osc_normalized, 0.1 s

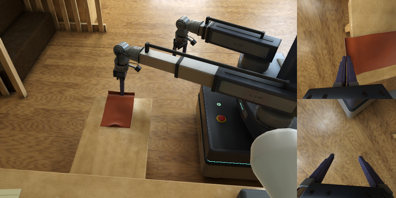R 414 -363 304, 1 0 -100, 64 77 1, 80. L 709 -49 308, 4 17 -98, 0 98 17, 2. Camera 508 859 1186, 5 -70 -71, -100 -8 0

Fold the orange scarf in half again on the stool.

[0.000, 0.000, 0.000, 0.000, 0.000, 0.000, -1.00, -0.001, 0.002, -0.007, -0.109, -0.002, 0.000, 1.00]
